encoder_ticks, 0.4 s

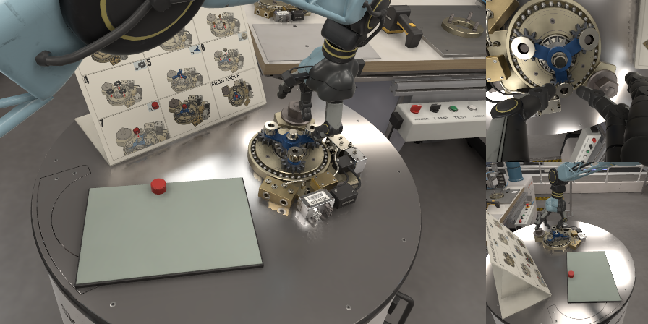R joints -27 57 22 60 -11 61 -62, 745 572 81, -3 17 -99, -26 95 17, 33, tips 0 -30 175, 30 100 174, 0 26 177, -30 103 174. Torso joints 623. Base. Camera 508 -99 584, 10 73 -67, 99 -8 7
1743,2696,2296,2730,1924,2742,1346,33,0,-30,175,30,100,174,0,26,177,-30,103,174,623,0,0,2048

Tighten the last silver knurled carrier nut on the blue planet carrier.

1759,2772,2389,2605,1844,2892,902,33,0,-29,175,30,100,173,0,25,178,-30,106,172,623,0,0,2048
